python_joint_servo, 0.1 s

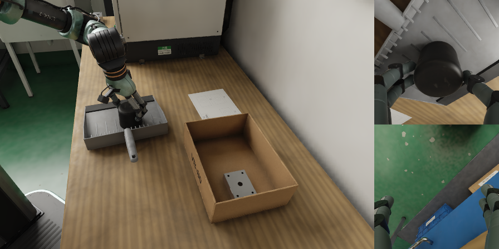R joints 26 0 86 0 -112 -90, 544 -237 793, 0 0 -100, 0 100 0, 126, tips 0 -75 146, 12 74 147, -12 74 147. L joints -6 57 133 52 -113 34, 342 386 878, -1 18 -98, -100 0 1, 68, tips 0 46 145, 12 -39 147, -12 -38 147. Torso joints 660. Camera 774 -35 1368, -34 64 -68, 86 50 4
right.servo_j([0.461, -0.002, 1.501, -0.003, -1.962, -1.572])
right.gripper.move(0.126)
right.move_thumb(0.000, -0.075, 0.146)
right.move_index(0.012, 0.074, 0.147)
right.move_middle(-0.012, 0.074, 0.147)
left.servo_j([-0.112, 0.993, 2.325, 0.902, -1.973, 0.586])
left.gripper.move(0.068)
left.move_thumb(0.000, 0.046, 0.145)
left.move_index(0.012, -0.039, 0.147)
left.move_middle(-0.012, -0.038, 0.147)
torso.move(0.660)

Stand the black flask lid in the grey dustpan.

left.servo_j([-0.112, 0.998, 2.324, 0.904, -1.969, 0.587])
left.gripper.move(0.053)
left.move_thumb(0.000, 0.045, 0.145)
left.move_index(0.012, -0.038, 0.147)
left.move_middle(-0.012, -0.037, 0.147)
